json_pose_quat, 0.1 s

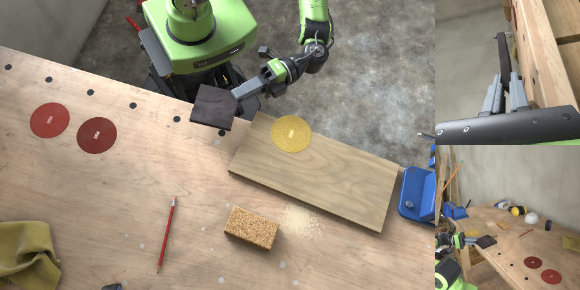R 346 -18 54, 6 -100 0, 0 0 -100, 13. Camera 746 -273 923, -33 17 -93, 45 90 0
{"arm": {"position": [0.346, -0.018, 0.054], "rotation": [0.021, -0.018, 0.707, -0.707], "gripper": 0.013}}

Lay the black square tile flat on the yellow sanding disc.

{"arm": {"position": [0.367, 0.003, 0.054], "rotation": [0.020, -0.017, 0.706, -0.708], "gripper": 0.000}}
